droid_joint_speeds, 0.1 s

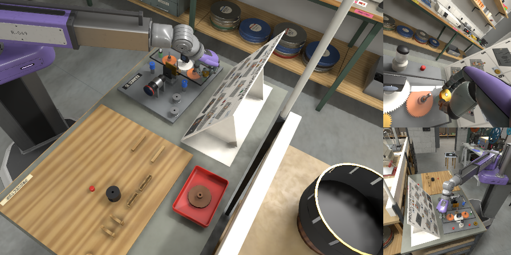R joints -54 87 200 16 -54 -27, 460 661 61, -1 -1 -100, 25 97 -1, 21, tips 16 30 121, 23 66 123, 6 67 123, -8 30 74, -17 31 66. Torso joints 662. Base. Camera 1034 111 842, -42 37 -83, 59 80 6

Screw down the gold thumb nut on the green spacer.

[-0.35, 0.00, 0.004, -1.86, -0.25, 3.10, 0.93, -0.005, 0.023, 0.002, 0.000, 0.000, 0.000, 0.000, 0.000, 0.000, 0.001, -0.002, -0.010, -0.001, -0.007, -0.013, 0.000, 0.000, 0.000, 0.00]
